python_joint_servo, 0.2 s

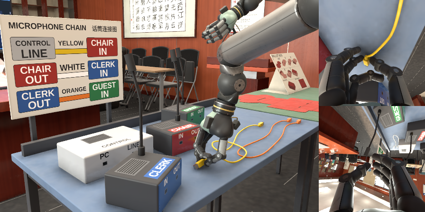R joints 115 47 -101 105 -45 -5 9, 691 -109 1157, 66 45 -60, -69 68 -25, 4, tips 0 -12 145, 23 10 147, 0 10 147, -23 10 147. L joints 88 60 -110 105 -67 -22 106, 524 380 800, 22 16 -96, -88 47 -12, 13, tips 0 3 141, 23 -34 147, 0 -27 149, -23 20 112. Torso joints 705. Base. Camera 305 1112 1135, 44 -87 -22, -89 -45 0
right.servo_j([2.002, 0.824, -1.758, 1.828, -0.784, -0.093, 0.152])
right.gripper.move(0.004)
right.move_thumb(0.000, -0.012, 0.145)
right.move_index(0.023, 0.010, 0.147)
right.move_middle(0.000, 0.010, 0.147)
right.move_ring(-0.023, 0.010, 0.147)
left.servo_j([1.540, 1.041, -1.913, 1.832, -1.168, -0.379, 1.857])
left.gripper.move(0.013)
left.move_thumb(0.000, 0.003, 0.141)
left.move_index(0.023, -0.034, 0.147)
left.move_middle(0.000, -0.027, 0.149)
left.move_ring(-0.023, 0.020, 0.112)
torso.move(0.705)
base.move(0.000, 0.000, 0.000)

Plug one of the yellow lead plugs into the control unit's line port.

right.servo_j([2.002, 0.824, -1.758, 1.827, -0.784, -0.092, 0.152])
left.servo_j([1.539, 1.039, -1.914, 1.829, -1.169, -0.379, 1.857])
left.gripper.move(0.000)
left.move_thumb(0.000, 0.002, 0.141)
left.move_index(0.023, -0.036, 0.148)
left.move_middle(0.000, -0.015, 0.148)
